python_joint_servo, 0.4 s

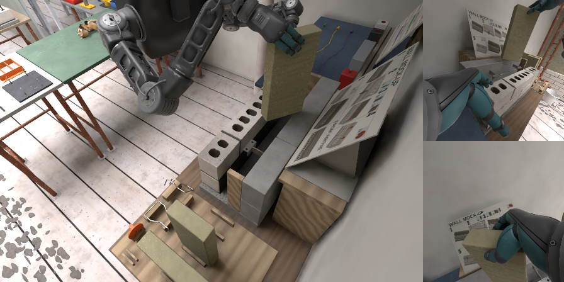R joints 68 12 -41 109 29 -94 99, 572 45 1318, 32 69 -64, 92 -40 3, 43, tips 14 16 124, 21 74 125, 4 75 125, -13 75 121. L joints -29 34 45 122 103 -86 -5, 323 370 1041, -14 -70 -70, -96 27 -9, 96, tips 15 12 123, 21 -106 124, 4 -106 125, -13 -107 122. Torso joints 401. Base. Camera 905 -542 1672, -50 39 -78, 67 74 -6
right.servo_j([1.195, 0.213, -0.724, 1.900, 0.509, -1.645, 1.730])
right.gripper.move(0.043)
right.move_thumb(0.014, 0.016, 0.124)
right.move_index(0.021, 0.074, 0.125)
right.move_middle(0.004, 0.075, 0.125)
right.move_ring(-0.013, 0.075, 0.121)
left.servo_j([-0.504, 0.597, 0.792, 2.126, 1.793, -1.497, -0.088])
left.gripper.move(0.096)
left.move_thumb(0.015, 0.012, 0.123)
left.move_index(0.021, -0.106, 0.124)
left.move_middle(0.004, -0.106, 0.125)
left.move_ring(-0.013, -0.107, 0.122)
torso.move(0.401)
base.move(0.000, 0.000, 0.000)

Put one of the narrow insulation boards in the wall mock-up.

right.servo_j([1.365, 0.143, -0.909, 1.707, 0.733, -1.408, 1.704])
right.gripper.move(0.029)
right.move_thumb(0.017, 0.062, 0.106)
right.move_index(0.020, 0.048, 0.117)
right.move_middle(0.004, 0.060, 0.121)
right.move_ring(-0.012, 0.067, 0.120)
left.servo_j([-0.504, 0.598, 0.794, 2.125, 1.794, -1.497, -0.087])
